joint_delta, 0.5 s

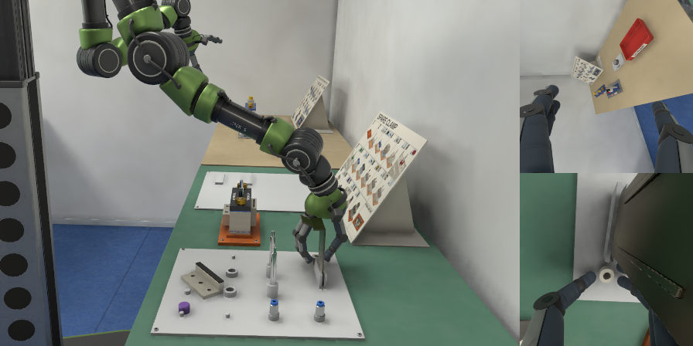R joints 26 20 47 21 -37 141, 546 -433 830, -11 -2 -99, -99 2 11, 29, tips 0 -23 145, 12 22 147, -12 23 147. L joints 35 -4 130 0 -106 0, 469 490 1189, 71 50 -50, -41 -28 -87, 126, tips 0 75 145, 12 -74 147, -12 -74 147. Torso joints 825. Base. Camera 160 -1295 1282, 27 92 -28, 96 -27 4

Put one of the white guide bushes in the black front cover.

R500500500500500500486t500508500i500491500m500493500 B500500500
